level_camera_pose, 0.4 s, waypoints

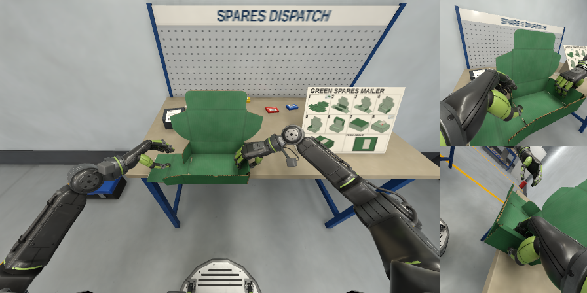R 103 491 370, -20 98 2, -98 -20 6, 19, tips 14 33 122, 21 66 124, 4 68 124, -12 68 121, -28 68 109. L -184 399 344, 74 64 22, -7 40 -92, 40, tips 15 -19 124, 21 -74 126, 4 -75 125, -12 -75 122, -28 -77 109. Base. Head 0 45. Camera 532, 0 71 71, 100 0 0
R526623342480598502402480506019t500500500i500500500m500500500r500500500l500500500 L454600336574564522493540408040t500500500i500500500m500500500r500500500l500500500 B500500500 E500500

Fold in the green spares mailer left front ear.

R526625342481598501402481506005t504532485i499480493m500489496r500495498l500499500 L454601331568569525473556422040t500500501i500499500r500500499
